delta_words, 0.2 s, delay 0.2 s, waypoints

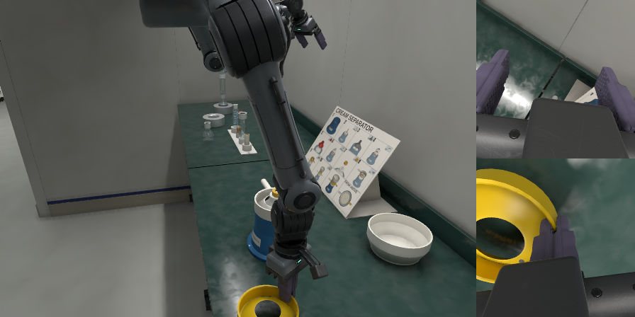R 102 588 562, 0 100 0, 74 0 67, 5. L 315 141 1471, 54 75 37, 58 -2 -82, 94. Base. Camera 642, -1 41 91, 100 2 0

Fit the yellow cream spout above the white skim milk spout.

R right 3 up 54 away 8 tipaway 0 close 5 L right 0 tipaway 0 B500500500
